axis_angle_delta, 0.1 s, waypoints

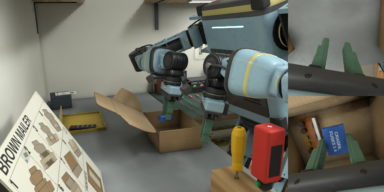R 330 -88 911, 17 -3 -98, -14 -99 0, 37. L 334 176 923, 16 -9 -98, -47 -88 0, 27. Base. Camera 753 798 1230, -34 -91 -24, -93 36 -3

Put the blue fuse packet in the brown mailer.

right position: 0.1 0.2 -1.2; rotation: -0.02 0.00 1.00 1.7; gripper: 3.3
left position: 0.0 0.0 0.0; rotation: 0.07 0.10 0.99 0.5
base: 0.0 0.0 0.0
